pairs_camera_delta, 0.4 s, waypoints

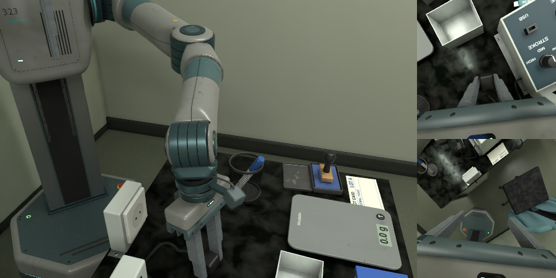R -348 -145 626, -1 84 54, -87 26 -42, 128. L 0 236 669, 10 88 46, -58 43 -69, 41. Camera 584, 1 -85 -53

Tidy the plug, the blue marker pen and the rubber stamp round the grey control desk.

R: position x=+0 y=+0 z=+0 rotation rx=-0.1 ry=+0.0 rz=+0.0 | L: position x=+1 y=+1 z=+0 rotation rx=+0.1 ry=-0.2 rz=-0.1 grip=-10
